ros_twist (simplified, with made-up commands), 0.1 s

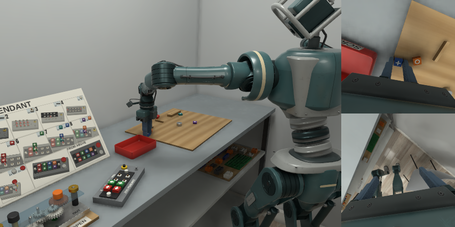R 358 -212 205, 0 0 -100, 0 -100 0, 110. L 329 576 24, 0 1 -100, 78 -63 -1, 26. Base. Camera -919 695 549, 93 -17 -33, -18 -98 0

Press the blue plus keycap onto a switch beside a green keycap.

right_twist: {linear: {x: 0.000, y: 0.000, z: 0.000}, angular: {x: 0.00, y: 0.00, z: 0.00}}
right_gripper: {position: 0.110}
left_twist: {linear: {x: 0.000, y: 0.000, z: 0.000}, angular: {x: 0.00, y: 0.00, z: 0.00}}
left_gripper: {position: 0.000}
cmd_vel: {linear: {x: 0.000, y: 0.000}, angular: {z: 0.00}}
